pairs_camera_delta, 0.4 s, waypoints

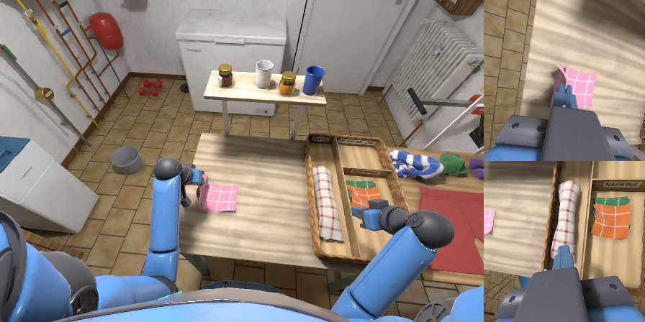R 357 158 654, -13 8 99, 98 -12 14, 0. L -162 80 809, 22 24 95, 98 -4 -21, 2. Base. Head 6 54. Camera 818, 0 -58 -81

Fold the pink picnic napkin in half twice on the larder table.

R: position x=+0 y=+0 z=+0 grip=+3 | L: position x=+29 y=+5 z=+0 rotation rx=+1.4 ry=-10.8 rz=+8.3 grip=+1 | base forward=+0 left=+0 turn_left=+0.0
